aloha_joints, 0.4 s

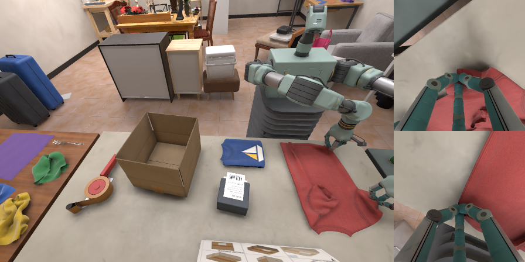R joints 108 -16 -111 98 -96 71 -2, 332 173 831, 0 5 -100, -1 -100 -5, 0, tips 0 -5 147, 5 3 147, -10 6 146. L joints 97 30 -107 70 -112 99 8, 603 237 842, -2 5 -100, 100 -1 -2, 1, tips 0 7 146, 6 -5 148, -9 -7 146. Torso joints 267. Base. Camera 965 -385 1561, -69 -13 -71, -12 99 -7
[1.696, 0.515, -1.864, 1.219, -1.947, 1.731, 0.131, 0.01, 0.000, 0.007, 0.146, 0.006, -0.005, 0.148, -0.009, -0.007, 0.146, 1.876, -0.274, -1.929, 1.706, -1.678, 1.246, -0.027, 0.00, 0.000, -0.005, 0.147, 0.005, 0.003, 0.147, -0.010, 0.006, 0.146, 0.267, 0.000, 0.000, 0.000]

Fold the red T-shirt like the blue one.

[1.707, 0.510, -1.865, 1.217, -1.943, 1.744, 0.128, 0.25, 0.000, -0.020, 0.128, -0.027, 0.016, 0.116, 0.022, 0.013, 0.118, 1.884, -0.269, -1.924, 1.709, -1.672, 1.252, -0.032, 0.26, 0.000, 0.024, 0.126, -0.027, -0.015, 0.116, 0.021, -0.013, 0.119, 0.267, 0.000, 0.000, 0.000]
